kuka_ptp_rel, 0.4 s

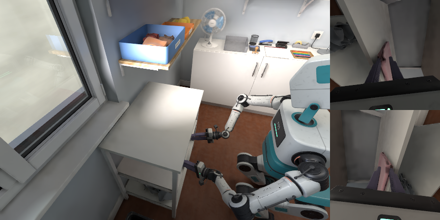R joints 59 33 -113 91 -35 -60 33, 598 -125 493, 94 18 -28, -27 -5 -96, 30. L joints 61 34 -116 89 -40 -53 38, 608 122 493, 92 -27 -28, 26 -8 96, 30. Torso joints 74. Base. Camera 485 739 1545, 28 -70 -66, -94 -35 -2

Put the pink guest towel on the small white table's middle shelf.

R: PTP_REL {A1 -1.34, A2 2.87, A3 -1.17, A4 5.33, A5 -2.06, A6 -3.59, A7 -0.50}
L: PTP_REL {A1 -0.70, A2 3.64, A3 -2.58, A4 7.45, A5 -1.79, A6 -5.26, A7 -0.90}
SET_torso({t1 1.1})
